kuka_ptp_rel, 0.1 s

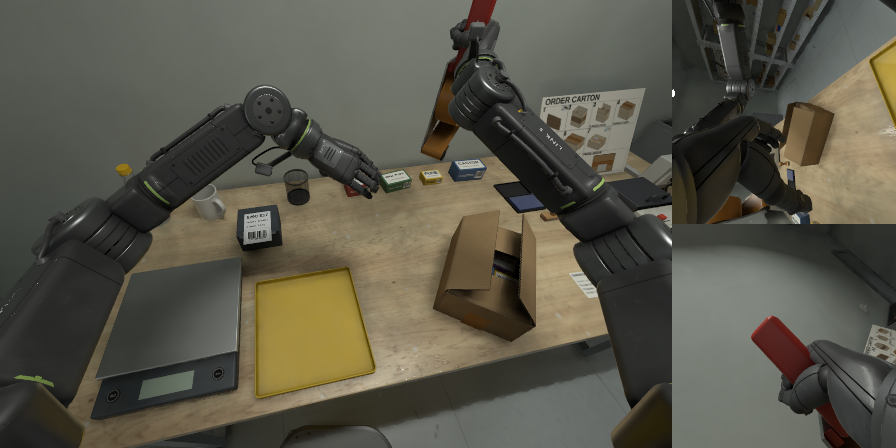R joints 69 38 -52 90 -16 -50 152, 736 -217 1410, 89 45 9, 42 -87 24, 0, tips 11 44 92, 18 32 74, 3 28 70, -7 21 69, -17 33 84. L joints 72 26 -60 91 101 -69 -82, 532 -27 1200, 43 -38 -82, 62 78 -3, 72, tips 13 3 104, 18 -81 105, 3 -82 105, -11 -82 103, -23 -83 89. Torso joints 870. Base. Head 0 49. Camera 137 5 1537, 66 0 -75, 0 -100 0

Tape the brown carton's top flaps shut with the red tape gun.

R: PTP_REL {A1 0.05, A2 -0.18, A3 -0.06, A4 -0.24, A5 -0.07, A6 0.06, A7 0.00}
L: PTP_REL {A1 -0.05, A2 0.01, A3 0.03, A4 -0.15, A5 0.08, A6 -0.04, A7 -0.17}
L: GRIP(71.5)
SET_base({forward -6.0, left -19.8, turn_left 0.76})
